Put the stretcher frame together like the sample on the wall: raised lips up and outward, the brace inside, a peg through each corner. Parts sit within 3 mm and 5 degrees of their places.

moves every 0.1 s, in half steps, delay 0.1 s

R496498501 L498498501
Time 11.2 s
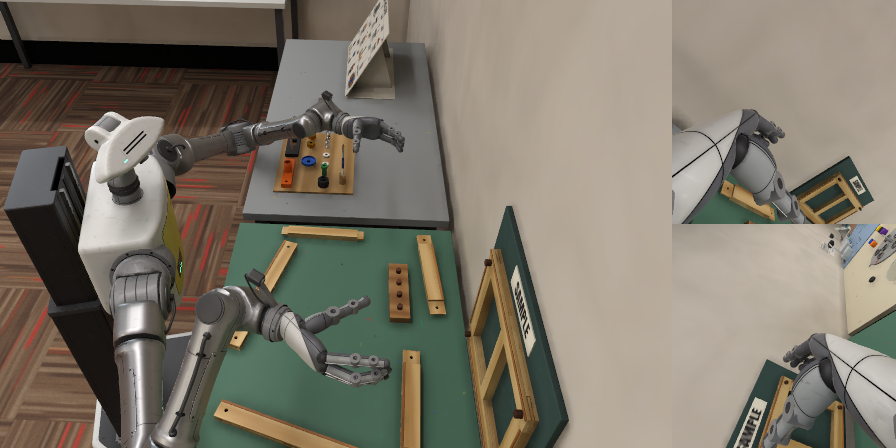C543 R514682384597488519520510403104t509490633i525612635m507613635r489613631e422735341 L528715557521495402402500479104t509510633i525388635m507387635r489387631e420762630

R498494501 L498494501
R498486501e502486499 L496486501e502488499
R496474501e500474500 L496474501e500476500
R496460501e500462500 L496462501e502462499
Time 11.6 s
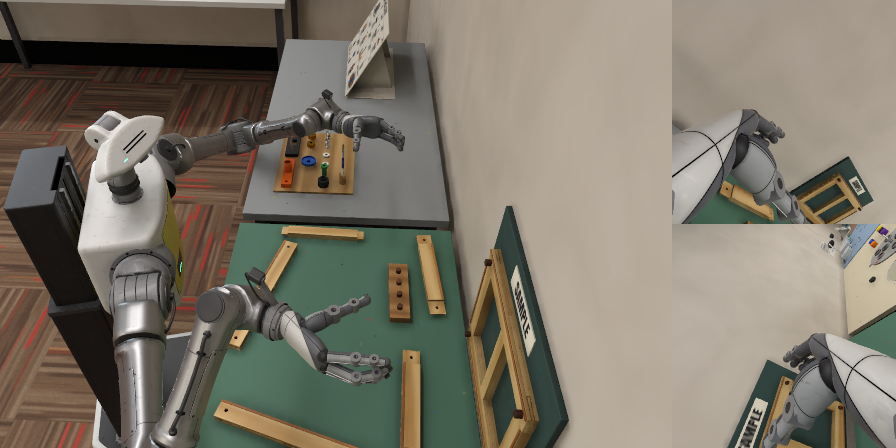C543 R514680384597488519520510403104t509490633i525612635m507613635r489613631e422734341 L528713557521495402402500479104t509510633i525388635m507387635r489387631e420762630

R496450501e502452499 L496452501e504456499
R498444501e504446501 L498444501e506452498
R496446501e502448499 L498446501e504452499
R496452501e500452500 L498452501e502452499
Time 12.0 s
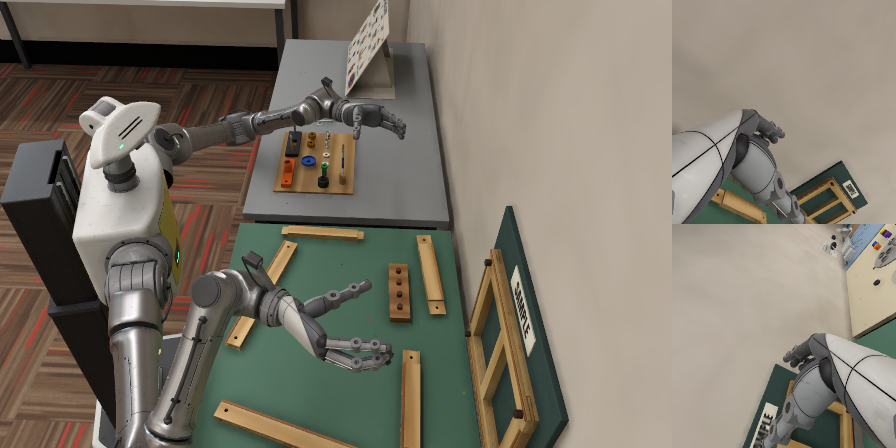C543 R514669384597488519520510403104t509490633i525612635m507613635r489613631e423722341 L528702557521495402402500478104t509510633i525388635m507387635r489387631e421750630

R496452501e500452500 L496454501e500454500
R496452501e502452499 L498452501e502454499
R497452503e502452499 L498452501e502456499
R499454503e502452499 L498454501e502456499
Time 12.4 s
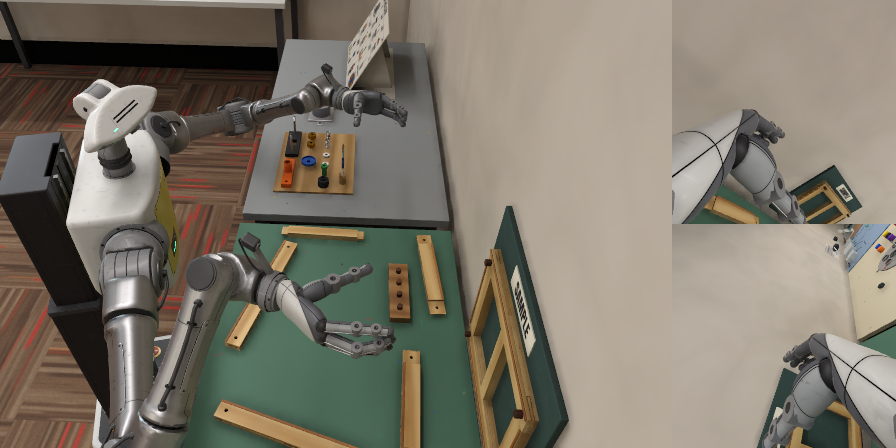C543 R514661384597488519520510403104t509490633i525612635m507613635r489613631e423715341 L528693557521495402402500479104t509510633i525388635m507387635r489387631e421743630

R498458501e500456500 L496458501e500458500
R496458501e500458500 L496458501e500458500
R496458501e500458500 L496458501e502458499
R496456501e500456500 L498458501e501460497
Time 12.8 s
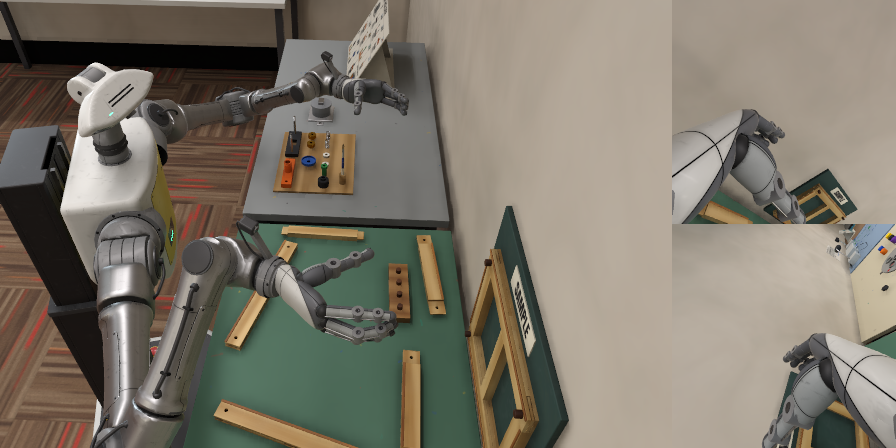C543 R514651384597488519520510403104t509490633i525612635m507613635r489613631e423704341 L528684557521495402402500478104t509510633i525388635m507387635r489387631e421732630

R496452501e500454500 L498454501e502456499
R496452501e502454499 L496452501e502456499
R496456501e500456500 L496456501e502458499
R498464501e500462500 L496464501e499462498
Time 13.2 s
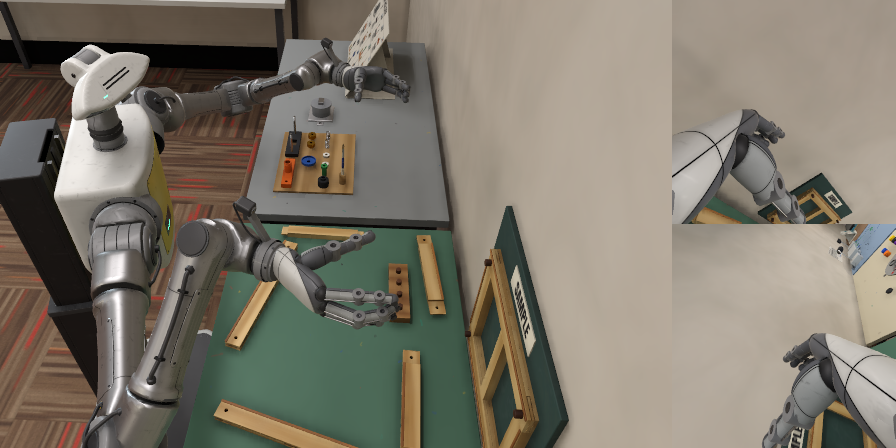C543 R514643384597488519520510403104t509490633i525612635m507613635r489613631e423697341 L528676557521495402402500478104t509510633i525388635m507387635r489387631e421725630

R498472501e498468501 L498472501e497466499
R496484501 L498484501e499480498
hold
hold
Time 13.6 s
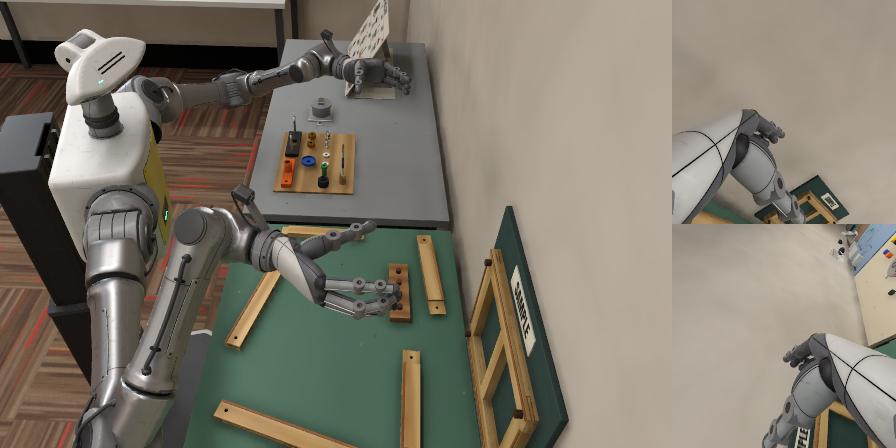C543 R514639384597488519520510403104t509490633i525612635m507613635r489613631e422691341 L528671557521495402402500479104t509510633i525388635m507387635r489387631e420719630

R498496501
hold
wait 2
Lr499511501
Lr499545493
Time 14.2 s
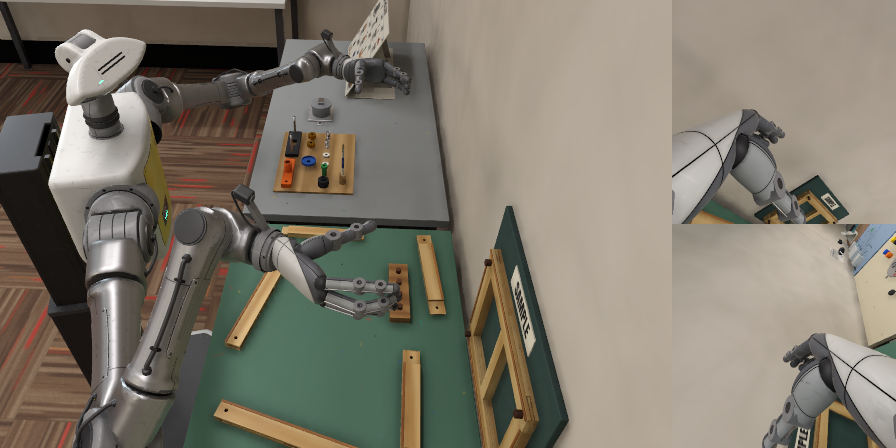C543 R514638384597488519520510403104t509490633i525612635m507613635r489613631e422691341 L528671557521495402402500478104t509510633i525388635m507387635r489387631e420719630

Li501500500r500563468
Lr501553444
Lr502524450
hold
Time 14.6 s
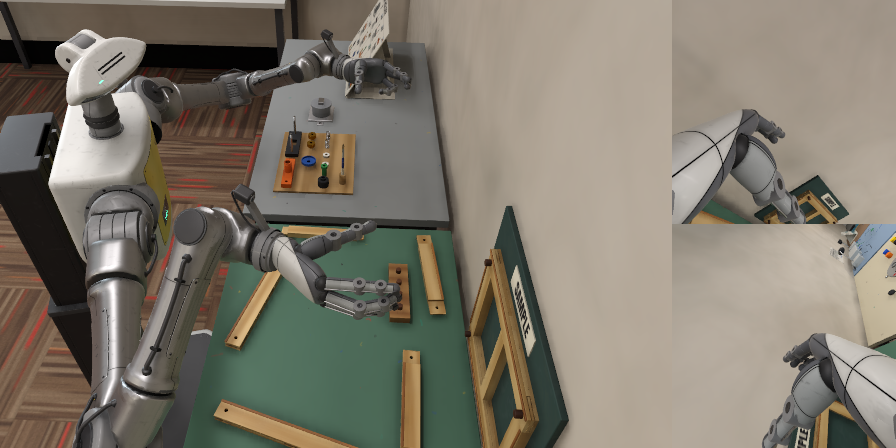C543 R514638384597488519520510403104t509490633i525612635m507613635r489613631e422691341 L528671557521495402402500478104t509510633i526388635m507387635r488452599e420719630

Lr500500492
Lt500498501i500501500r500500498
L494506500506504498500t501494501i500504501m500504500
L489518497513510496500t501491501i500507501m500507500
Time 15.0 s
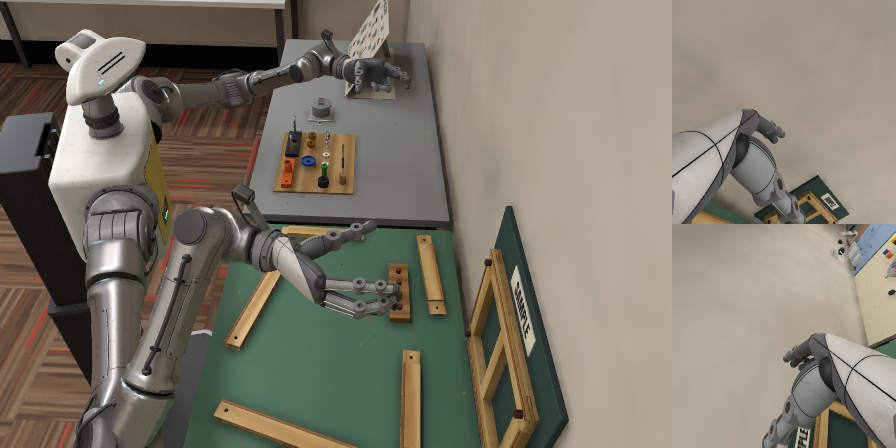C543 R514638384597488519520510403104t509490633i525612635m507613635r489613631e422691341 L528671557521495402402500478104t509510633i526388635m507387635r489457572e420719630

L486530496519518494500t502490500i500510500m500510500
L484536495525522494500i500511500m500511500
L481540494529526492500i500509499m500511500
L480542492531526492500t500498499i500509500m500511500
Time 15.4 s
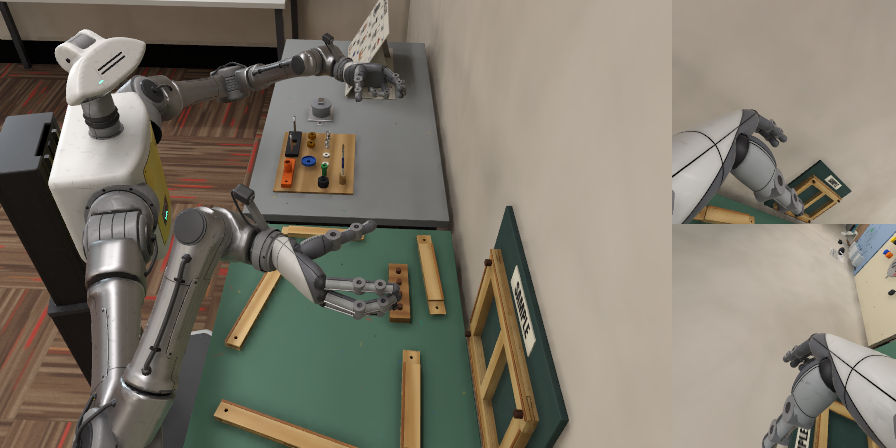C543 R514638384597488519520510403104t509490633i525612635m507613635r489613631e422691341 L525679556509509401401507492081t511497634i526401636m506400635r489457572e420714632

L480542492529526492500t501495500i500510500m500511500
L480542490531526492500t501491500i500505500m500505500
L480542490530526490500t502489500i500505500m500505500
L480540490530526490500t500497500r500500499
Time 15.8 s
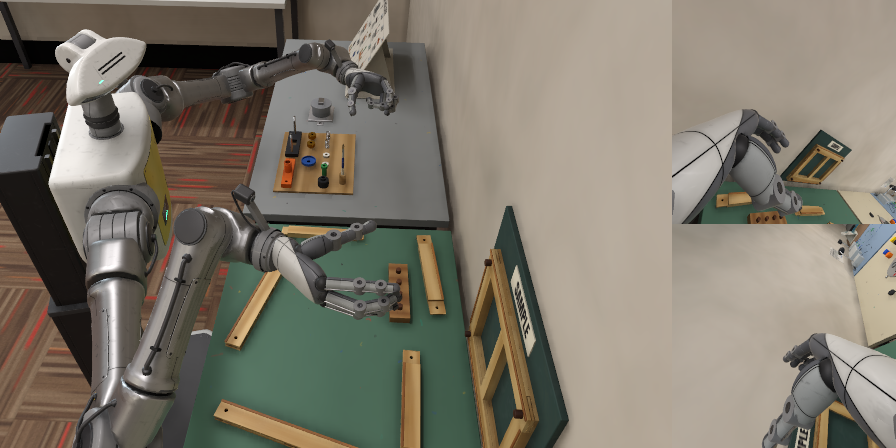C543 R514638384597488519520510403104t509490633i525612635m507613635r489613631e422691341 L521688554494527404401511509066t511493634i526411636m506411635r489457572e422714631

L480542492529526492500t500485499i499511499m500511498r500499497
L480542490529526492500t500499500i500502500m500501500r501500500
L480544490531526492500t500498500i500501500m501500500r500500501
L479542488531526492500i500496500m500496501
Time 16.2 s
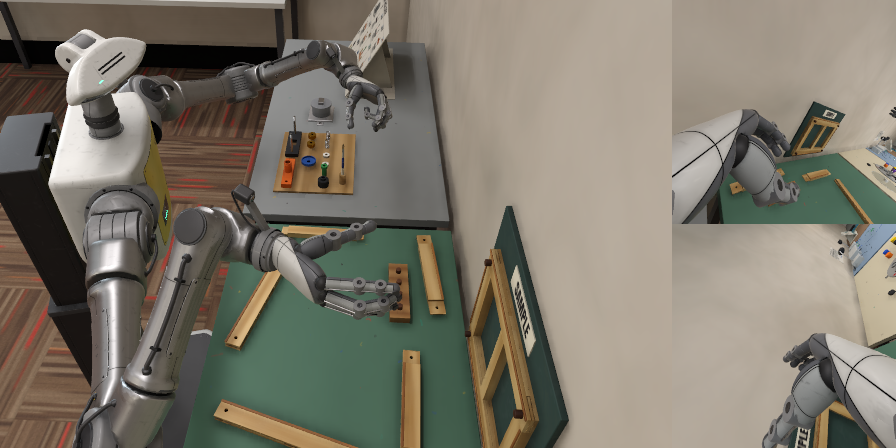C543 R514638384597488519520510403104t509490633i525612635m507613635r489613631e422691341 L517699552478549416406513532049t513482634i525417635m506417635r489457570e427712628

L479542488529526492500i500498500
L479544488528526491500
L479544488527526487500
L477546489527524485500
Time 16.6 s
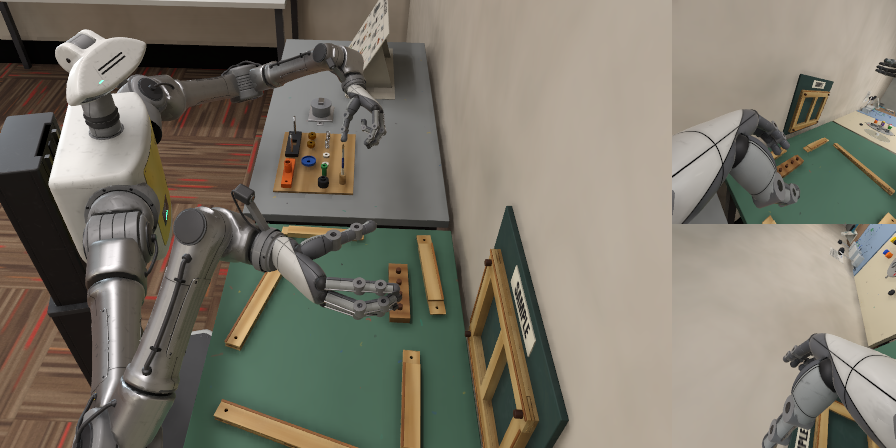C543 R514638384597488519520510403104t509490633i525612635m507613635r489613631e422691341 L512709550467567433415510552053t513484634i525415635m506415635r489457571e431711626

L475546487526526483500
L475546487523526482500
L477546487520526479500
L475548489520526477500
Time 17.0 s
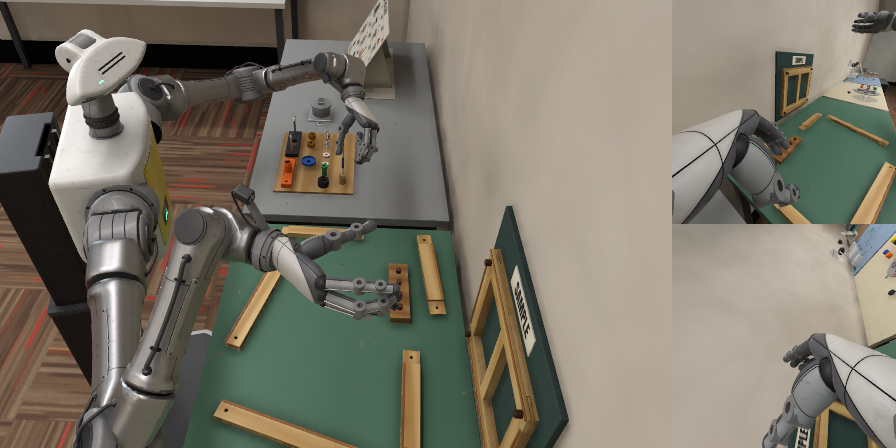C543 R514638384597488519520510403104t509490633i525612635m507613635r489613631e422691341 L508718548466580450425509566053t513484634i525415635m506415635r489457571e432711625

L473548490517526475500
L473546488515526474500
L473546488512526473500
L473546490511524471500
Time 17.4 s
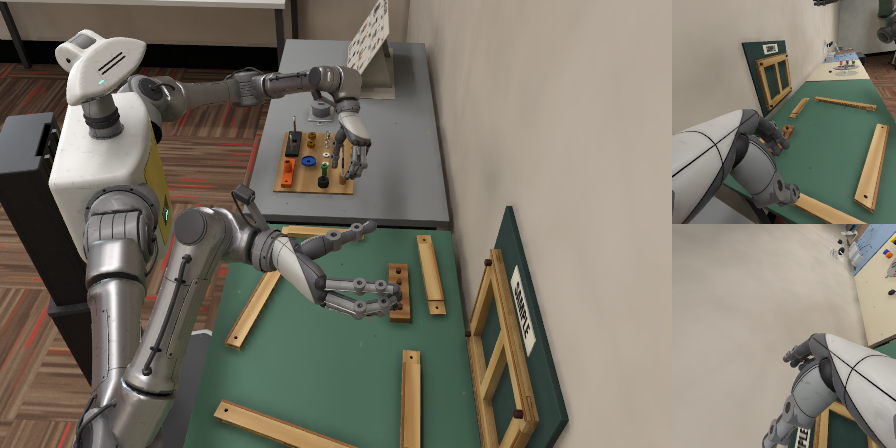C543 R514638384597488519520510403104t509490633i525612635m507613635r489613631e422691341 L503730546474591468443512581053t513484634i525415635m506415635r489457571e431716624

L474546492510524472500
L473546490510526472500
L473546490510526473500
L473546490512526473500
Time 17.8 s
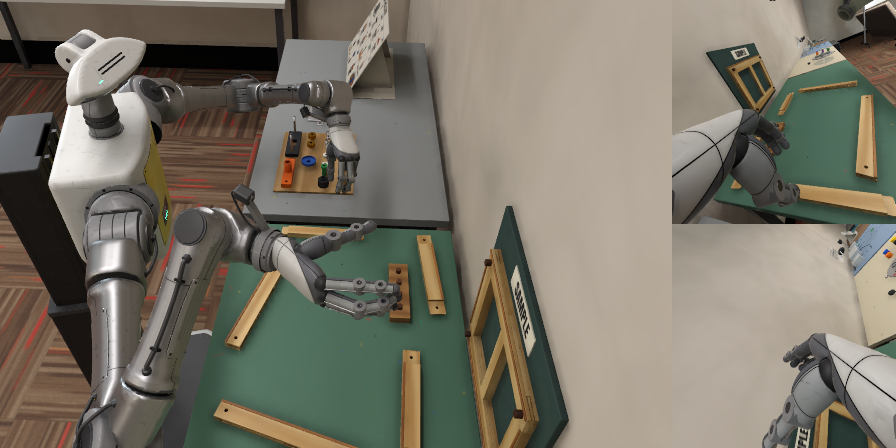C543 R514638384597488519520510403104t509490633i525612635m507613635r489613631e422691341 L499740544489597479462516591053t513484634i525415635m506415635r489457571e427721624

L473548490510524472500
L472548490510524472500
L472548492510526472500
L472548492511526471500
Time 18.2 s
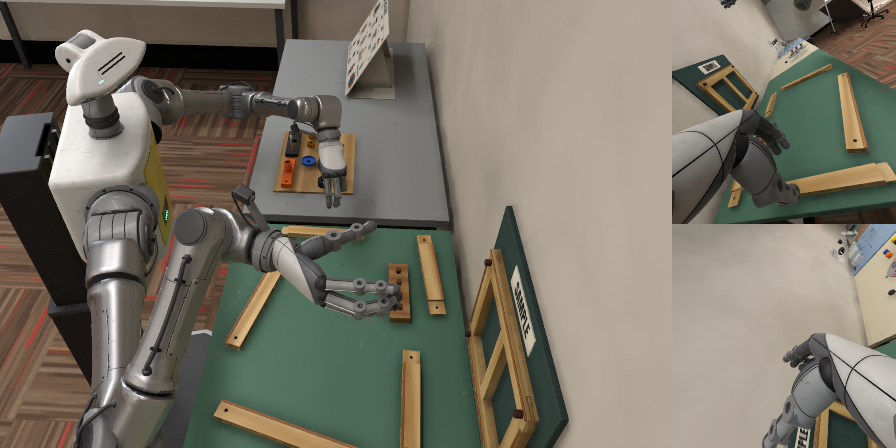C543 R514638384597488519520510403104t509490633i525612635m507613635r489613631e422691341 L495750542506599487482514597053t513484634i525415635m506415635r489457571e422726624

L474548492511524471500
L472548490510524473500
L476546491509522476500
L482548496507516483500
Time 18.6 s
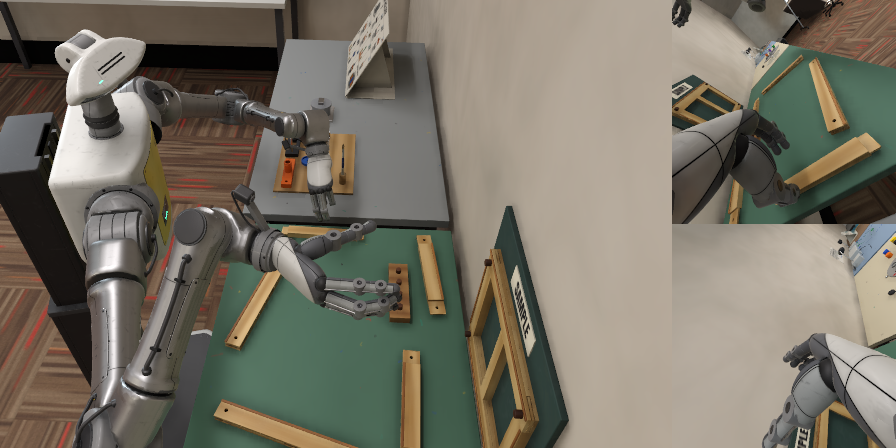C543 R514638384597488519520510403104t509490633i525612635m507613635r489613631e422691341 L490761540523597492502508600053t513484634i525415635m506415635r489457571e416731624

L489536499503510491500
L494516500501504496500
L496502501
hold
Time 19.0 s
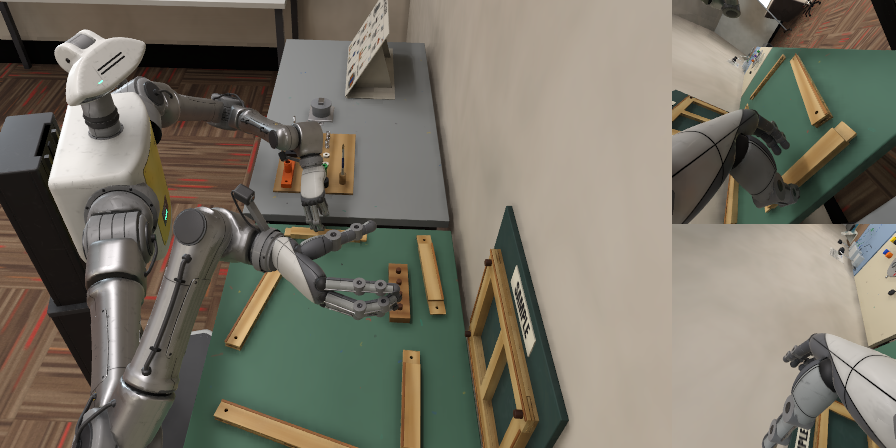C543 R514638384597488519520510403104t509490633i525612635m507613635r489613631e422691341 L489767539529595493508505600053t513484634i525415635m506415635r489457571e414734624

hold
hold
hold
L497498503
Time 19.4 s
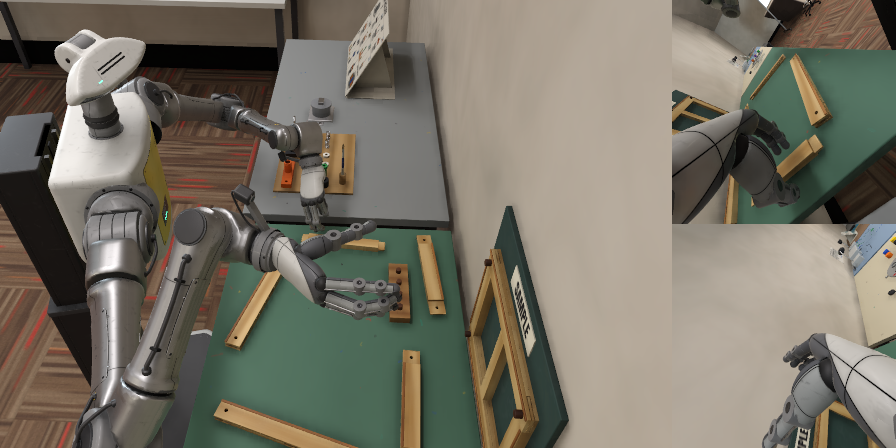C543 R514638384597488519520510403104t509490633i525612635m507613635r489613631e422691341 L489767539529595493508505600053t513484634i525415635m506415635r489457571e414734624

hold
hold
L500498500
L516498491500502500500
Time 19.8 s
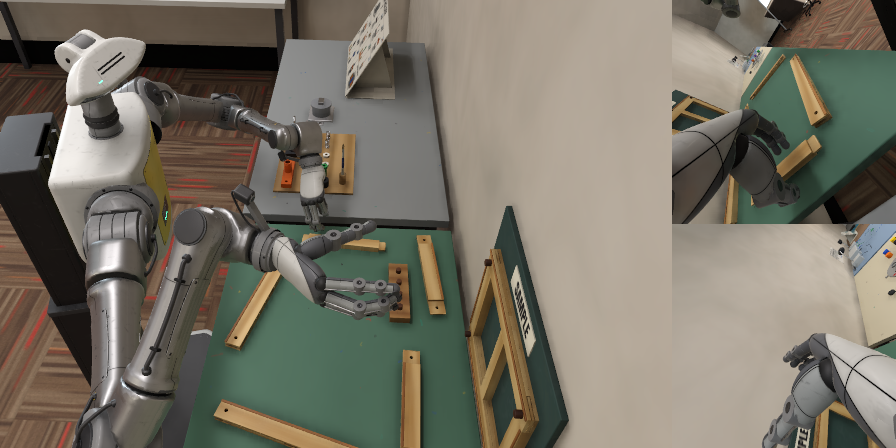C543 R514638384597488519520510403104t509490633i525612635m507613635r489613631e422691341 L489767540529595493508505600053t513484634i525415635m506415635r489457571e414733624

L533498479500504500500
L552498466500506500500
L561498461500506500500
L554496465499506498500
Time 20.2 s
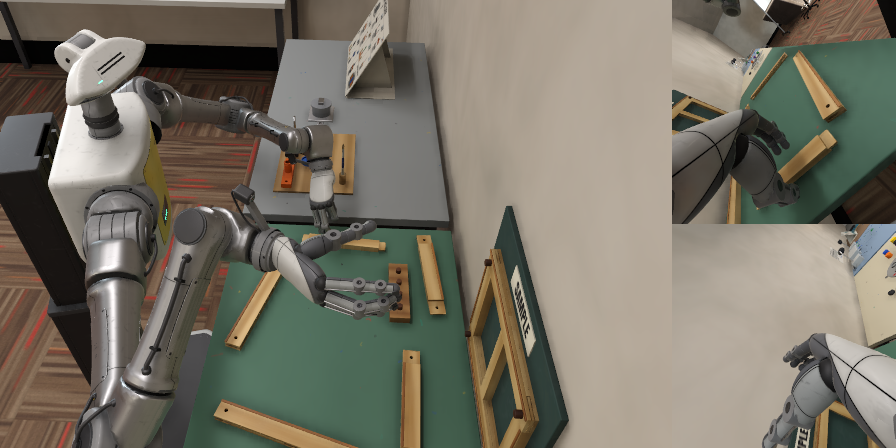C543 R514638384597488519520510403104t509490633i525612635m507613635r489613631e422691341 L499767533528596492512505599053t513484634i525415635m506415635r489457571e425733618

L538496475499504498500
L519496487
hold
hold
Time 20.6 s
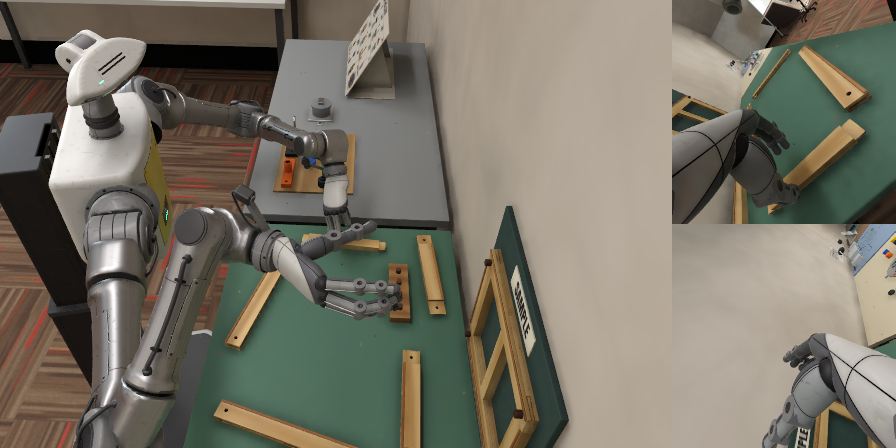C543 R514638384597488519520510403104t509490633i525612635m507613635r489613631e422691341 L504766530528595491514505599053t513484634i525415635m506415635r489457571e430733614

hold
L498516501
L500532500
L500538500
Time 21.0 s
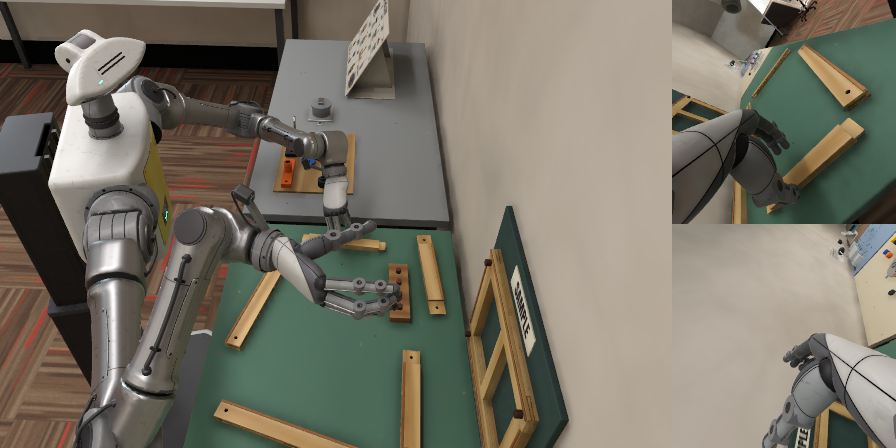C543 R514638384597488519520510403104t509490633i525612635m507613635r489613631e422691341 L504769530529595491514505599053t513484634i525415635m506415635r489457571e430734614

L498534501
L496532501
L498526501
L498514501
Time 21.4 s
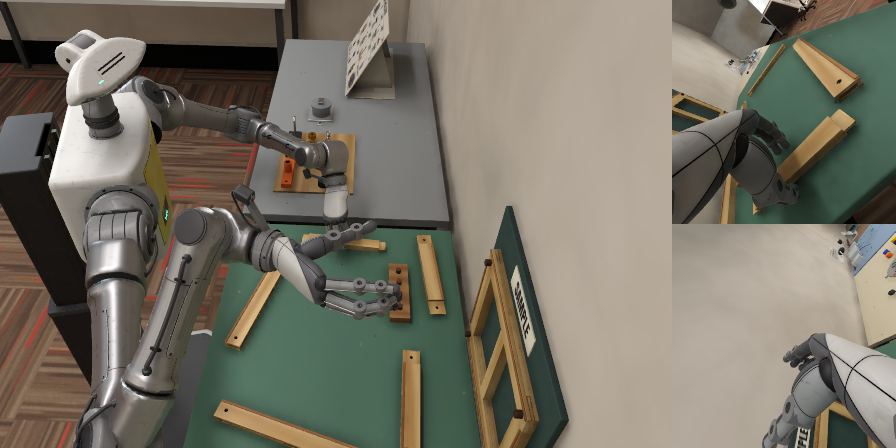C543 R514638384597488519520510403104t509490633i525612635m507613635r489613631e422691341 L504776530529595491513505599053t513484634i525415635m506415635r489457571e428737612

hold
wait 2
Lt501496500i500503500m500503500
Lt501493500i500507500m500507500
L499500503500502500500t502490500i500510500m500510500
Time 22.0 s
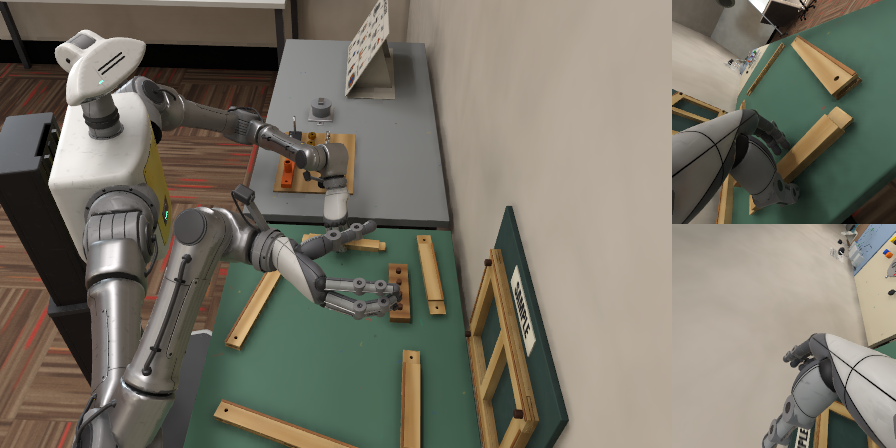C543 R514638384597488519520510403104t509490633i525612635m507613635r489613631e422691341 L504777530529595491513505599050t513482634i525416635m506416635r489457571e428738612

Lt502489500i500511500m500511500
Lt500499500i500501500m500501500
Lt501491498i500505499m500505498r500500499
Lt500501500i500502500m500502500r501500500
